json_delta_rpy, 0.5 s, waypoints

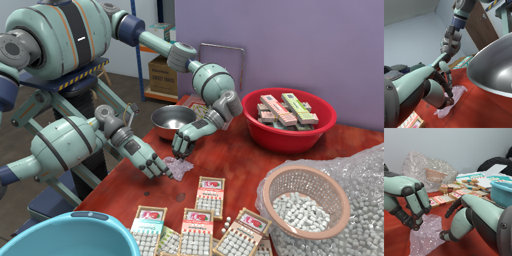R 507 -204 21, 45 25 -85, 76 -60 22, 20, tips 15 23 125, 21 73 125, 7 44 70, -10 41 62. L 522 -134 27, -23 -36 -90, 48 76 -43, 0, tips 15 -36 125, 21 -48 121, 6 -44 74, -10 -41 66. Camera 816 -736 575, -32 77 -55, 92 39 0

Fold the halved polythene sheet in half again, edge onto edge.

{"right": {"position": {"x": -5.1, "y": 2.7, "z": -2.8}, "rotation": {"roll": -1.1, "pitch": -0.6, "yaw": -0.5}, "thumb": {"thumb_x": -1.3, "thumb_y": 0.1, "thumb_z": 0.3}, "index": {"index_x": -0.1, "index_y": -0.2, "index_z": 0.0}, "middle": {"middle_x": 0.0, "middle_y": 0.3, "middle_z": -0.7}, "ring": {"ring_x": 0.0, "ring_y": 0.0, "ring_z": 0.1}}, "left": {"position": {"x": 0.4, "y": -3.7, "z": 0.3}, "rotation": {"roll": 0.0, "pitch": 0.1, "yaw": 0.5}, "thumb": {"thumb_x": 1.1, "thumb_y": -2.5, "thumb_z": -0.8}, "index": {"index_x": -0.3, "index_y": 2.1, "index_z": -1.0}, "middle": {"middle_x": 0.0, "middle_y": 0.1, "middle_z": 0.0}, "ring": {"ring_x": 0.0, "ring_y": 0.0, "ring_z": 0.1}}}
